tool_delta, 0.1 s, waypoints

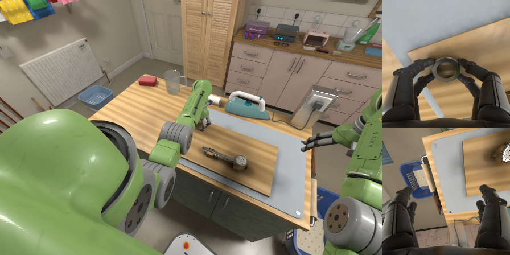R 479 492 283, 0 100 1, -80 -1 60, 126, tips 18 -74 147, 18 74 147, -18 74 147, -18 -74 147. L 47 696 608, 0 100 0, 69 0 -72, 49, tips 18 33 147, 18 -32 147, -18 -32 147, -18 33 147. Base. Camera 727, 0 76 65, 100 0 0

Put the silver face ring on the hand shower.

R500500500500500500500t500500500i500500500r500500500 L500500501500500500495t500495498i500506498m500507498r500493498 B500500500
